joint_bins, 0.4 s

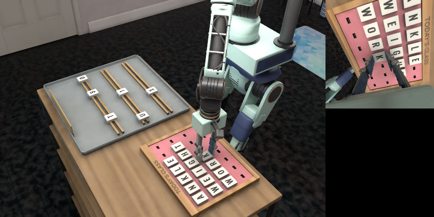R joints -31 47 9 97 -11 37 -43, 438 321 44, 0 0 -100, 100 0 0, 41. Torso joints 407. Base. Camera 976 943 957, -38 -65 -66, -85 52 -1

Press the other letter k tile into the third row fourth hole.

129 128 128 128 128 128 127 103 128 128 128 128
